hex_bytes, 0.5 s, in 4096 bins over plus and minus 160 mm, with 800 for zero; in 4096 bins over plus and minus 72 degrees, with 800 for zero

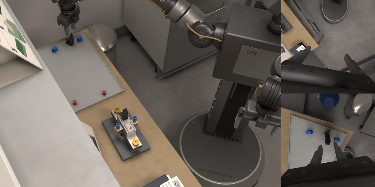R -251 1397 1316, 0 100 0, 47 0 88, 36. L 434 1160 680, 0 100 0, 97 0 -25, 110. Base. Camera 1502, 4 82 57, 100 -5 0

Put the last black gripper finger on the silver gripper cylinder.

80E7FA9D78017FB7EFAC6800800800800800800000800800800
